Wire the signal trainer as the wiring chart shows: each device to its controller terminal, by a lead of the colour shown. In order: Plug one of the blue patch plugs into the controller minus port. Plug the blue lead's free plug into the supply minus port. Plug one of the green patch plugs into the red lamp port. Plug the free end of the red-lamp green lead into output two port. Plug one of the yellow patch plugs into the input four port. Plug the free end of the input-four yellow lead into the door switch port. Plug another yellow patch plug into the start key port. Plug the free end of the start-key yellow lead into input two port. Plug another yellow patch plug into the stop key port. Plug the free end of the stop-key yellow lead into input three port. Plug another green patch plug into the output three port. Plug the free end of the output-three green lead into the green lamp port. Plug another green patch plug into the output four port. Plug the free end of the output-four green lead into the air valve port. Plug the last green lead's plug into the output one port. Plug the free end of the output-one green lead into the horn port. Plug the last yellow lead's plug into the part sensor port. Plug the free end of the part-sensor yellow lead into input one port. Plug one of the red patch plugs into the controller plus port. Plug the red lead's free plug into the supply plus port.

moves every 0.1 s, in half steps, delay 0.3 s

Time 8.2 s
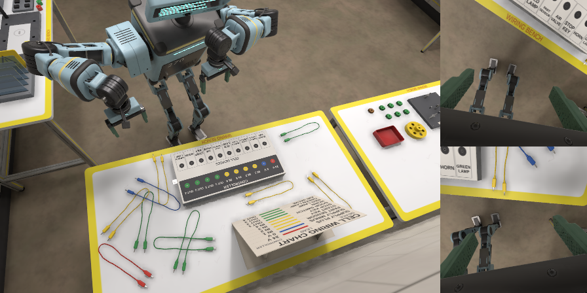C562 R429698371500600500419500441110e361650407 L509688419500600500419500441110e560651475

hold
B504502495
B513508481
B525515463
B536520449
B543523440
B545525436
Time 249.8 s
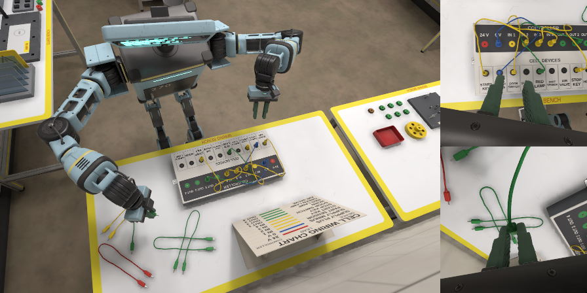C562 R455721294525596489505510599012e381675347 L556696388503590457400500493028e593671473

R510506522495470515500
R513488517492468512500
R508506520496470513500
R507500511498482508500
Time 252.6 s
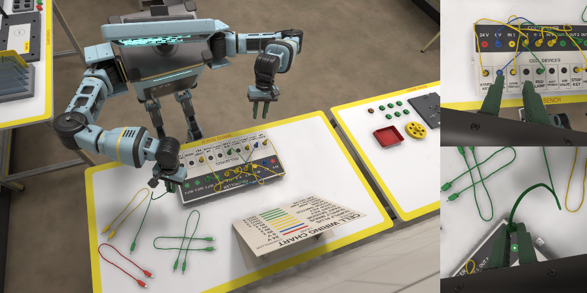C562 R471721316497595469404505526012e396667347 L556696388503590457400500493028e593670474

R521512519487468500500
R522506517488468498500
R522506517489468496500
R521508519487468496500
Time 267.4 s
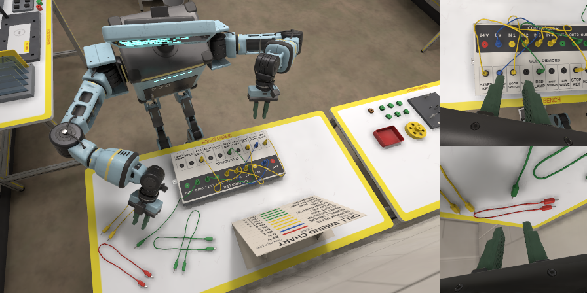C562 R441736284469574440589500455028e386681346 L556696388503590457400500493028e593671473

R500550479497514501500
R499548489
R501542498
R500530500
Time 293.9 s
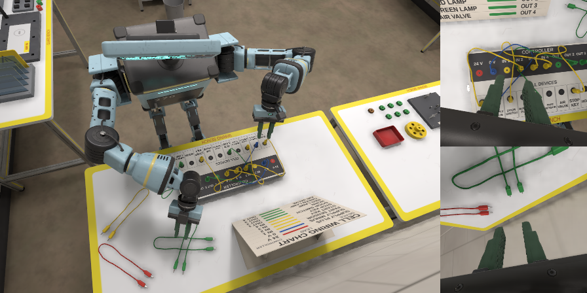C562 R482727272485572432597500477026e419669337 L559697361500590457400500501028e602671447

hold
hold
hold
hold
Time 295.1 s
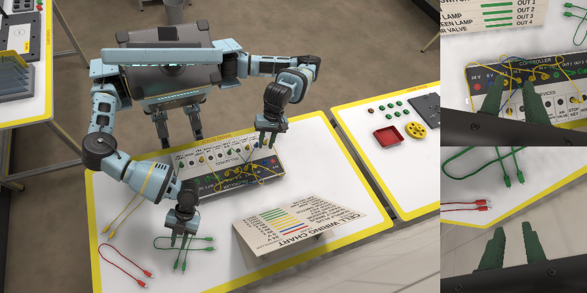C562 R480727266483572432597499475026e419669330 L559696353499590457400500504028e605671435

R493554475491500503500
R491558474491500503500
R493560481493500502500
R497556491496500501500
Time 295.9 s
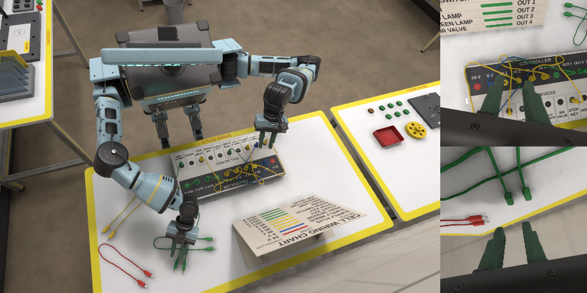C562 R477748259480565426597500475026e423682329 L559696353499590457400500504028e605671435

R500508500
hold
hold
hold
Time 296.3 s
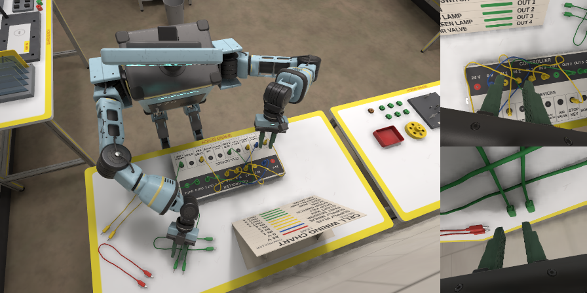C562 R477753259481565426597500475026e424686330 L559696353499590457400500504028e605671435

R497508495
R497516491
R496524486
R495526482
R493524481498500499500
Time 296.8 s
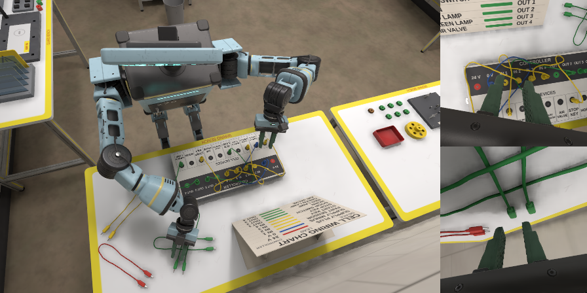C562 R477754258481565426597500475026e425687330 L559696354499590457400500504028e605671435

R495520482
R497516484
R497514489
R498510493
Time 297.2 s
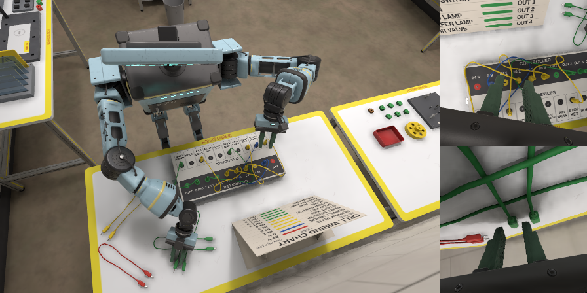C562 R476760254481564426597500475026e426691330 L559696353499590457400500504028e605671435

R499506496
hold
hold
R500500500500500500474
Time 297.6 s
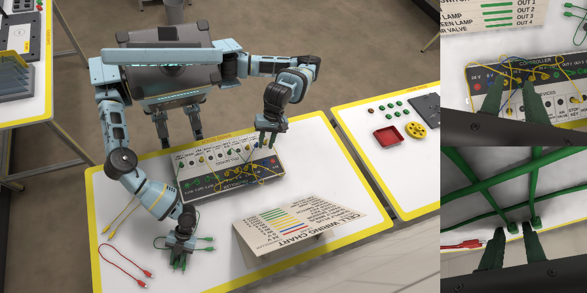C562 R476762252481564426597500475026e427694331 L559696353499590457400500504028e605671435

hold
hold
hold
hold
hold
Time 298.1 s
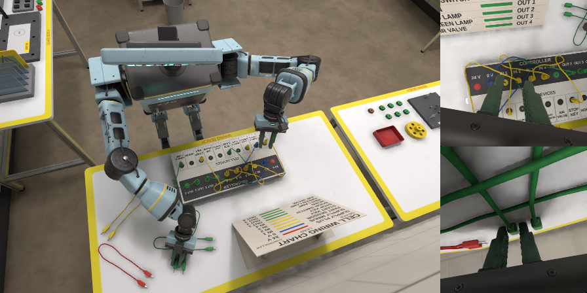C562 R476762252481564426597500475013e428695331 L559696353499590457400500504028e605671435

hold
hold
R500490500
R500478500
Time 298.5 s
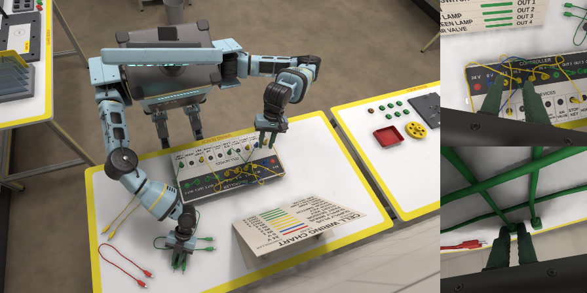C562 R476762252481564426597500475012e428695331 L559696353499590457400500504028e605671435

R500466500e495470496
R500458500
R503446505
R503434511
R503422516
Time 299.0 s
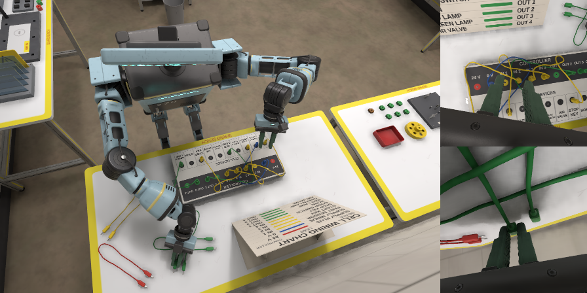C562 R476758252481564426597500475012e427691330 L559696353499590457400500504028e605671435

R505416518502500501500
R507408519504494501500
R507408519506486502500
R508418520508476501500e461440504
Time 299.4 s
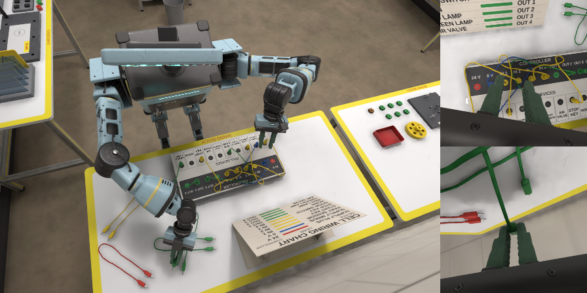C562 R476744254481564426597500475012e423682329 L559696353499590457400500504028e605671435

R511436518510470501500 Le500498500
R510446516512468502500e457464503
R511450512513466500500
R510468514514466502500
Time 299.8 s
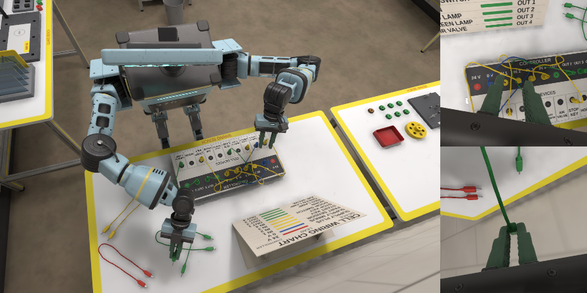C562 R478725258488567427599501485012e417669330 L559697353499590457400500504028e605672434

R511456512512466502500
R510460516512466502500
R509462518512468502500
R507466517512468502500
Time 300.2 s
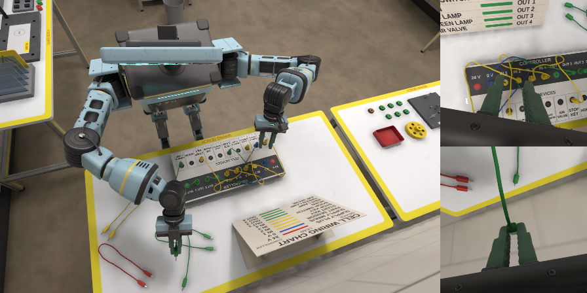C562 R480714261505573432599503510012e408662330 L559697353499590457400500504028e605671435

R505470516511466504500
R502476520511466506500
R500480521512468508500
R500484521512468510500
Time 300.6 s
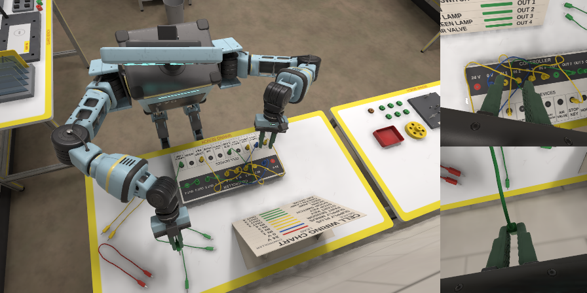C562 R482706265520579442594502535012e402660331 L559696353499590457400500504028e605671435

R499488523512468510500
R496492524510468509500
R494496525509468511500
R492498525509468511500
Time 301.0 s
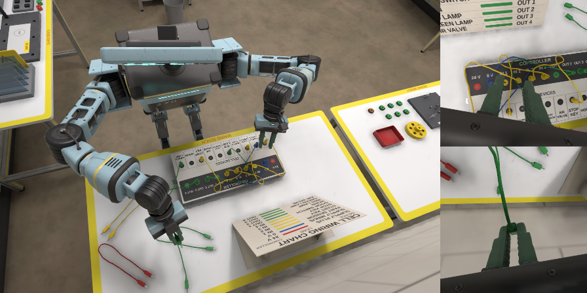C562 R482701270528585455582503557012e400660331 L559696353499590457400500504028e605671435

R492498525511470512500
R492498525510470514500
R493498527508468513500
R491498527508468513500
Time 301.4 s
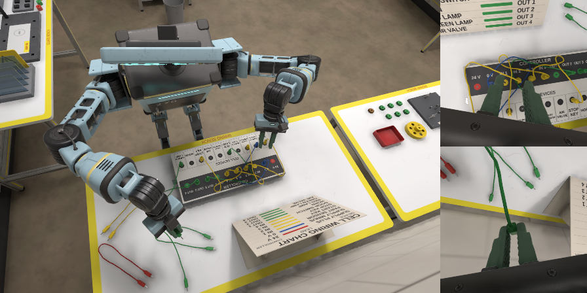C562 R481700276530591471563504578012e399660331 L559696353499590457400500504028e605671435

R491498527508468513500
R492500525506468513500
R493502523505468512500
R491502522502466513500
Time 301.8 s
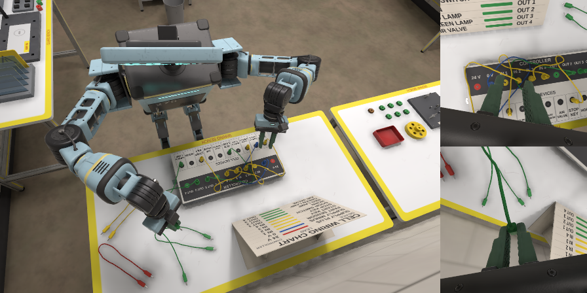C562 R479700281527595482545504589012e400660331 L559696353499590457400500504028e605671435

R493502523502466513500e508492502
R493502523503468511500
R493502523500468513500
R491506522498466512500
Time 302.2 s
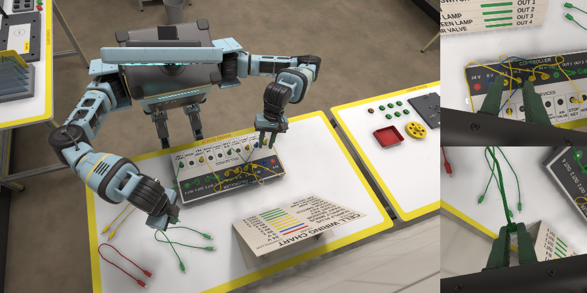C562 R478700286521597492521504598012e402660331 L559696353499590457400500504028e605671435

R494504519496466511500
R494504519496468511500
R494504519496468511500
R492504518497468510500
